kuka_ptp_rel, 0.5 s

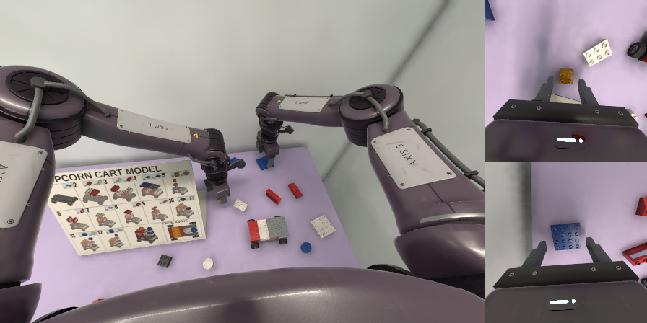R joints 90 14 -126 54 -60 20 31, 608 -167 43, 0 0 -100, -96 -26 0, 80. L joints 101 8 -131 94 -50 8 -79, 447 36 50, 0 0 -100, -96 -27 0, 48. Torso joints 725. Base. Camera 131 -9 667, 60 -7 -80, -12 -99 0

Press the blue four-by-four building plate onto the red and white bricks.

R: PTP_REL {A1 -1.54, A2 -0.64, A3 -0.40, A4 -1.64, A5 0.97, A6 -0.03, A7 -0.61}
L: PTP_REL {A1 -0.02, A2 -0.10, A3 -0.01, A4 -0.28, A5 0.00, A6 0.17, A7 -0.11}
